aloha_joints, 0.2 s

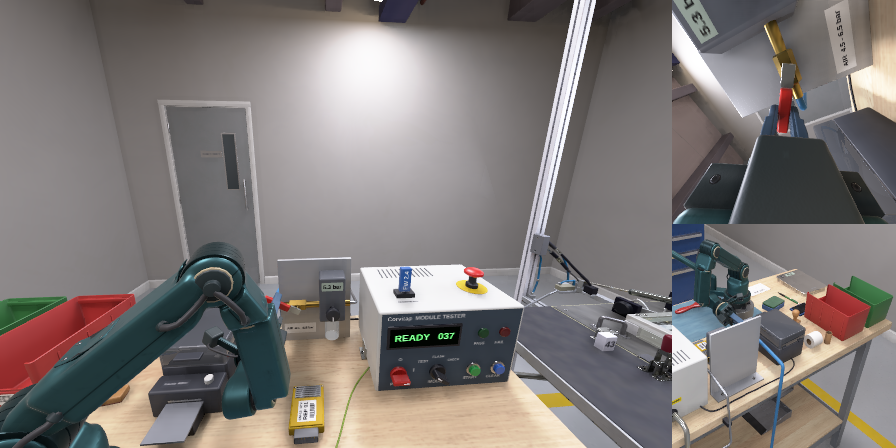R joints 27 46 126 108 87 -54, 340 87 1053, 71 70 0, -34 34 -88, 16. Camera 71 -339 1360, 74 64 -23, 65 -76 0
[0.475, 0.804, 2.201, 1.882, 1.525, -0.942, 0.19]

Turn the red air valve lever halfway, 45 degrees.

[0.477, 0.768, 2.189, 1.878, 1.511, -0.760, 0.00]
